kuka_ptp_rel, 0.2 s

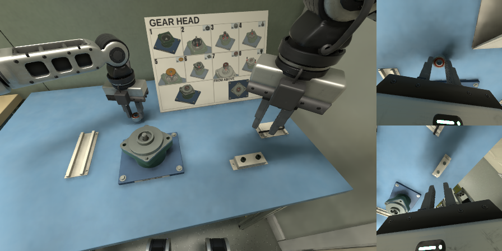R joints 110 49 -89 128 -70 94 -70, 319 -156 169, 0 0 -100, -52 -86 0, 22. L joints 88 38 -93 90 88 -85 47, 490 176 34, 0 0 -100, -8 -100 0, 31. Torso joints 384. Base. Camera 118 -1 395, 66 0 -75, -1 -100 0

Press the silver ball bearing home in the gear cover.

L: PTP_REL {A1 2.32, A2 0.61, A3 1.67, A4 2.97, A5 1.73, A6 -3.08, A7 2.26}
L: GRIP(20.9)
